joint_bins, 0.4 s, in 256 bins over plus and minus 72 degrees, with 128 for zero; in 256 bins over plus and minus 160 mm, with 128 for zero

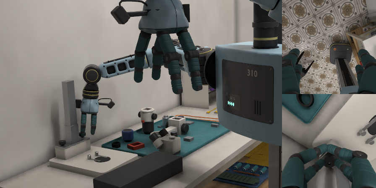R joints 77 108 -90 86 95 -70 -91, 312 -657 86, 13 -5 -99, 37 93 0, 0, tips 19 -8 126, 19 2 124, -19 18 130, -19 -16 129. L joints 132 34 -103 65 -62 115 -57, 494 237 430, 0 0 -100, 0 -100 0, 112, tips 19 66 131, 19 -66 131, -19 -66 131, -19 66 131. Torso joints 624. Base. Camera 886 901 567, -45 -87 -20, -88 47 -5

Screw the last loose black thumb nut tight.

129 126 127 121 134 126 91 34 128 109 137 128 155 142 128 157 146 128 99 145 128 128 128 128 128 128 128 255 128 128 128 128 128 128 128 128 128 128 128 128 128 128 128 128
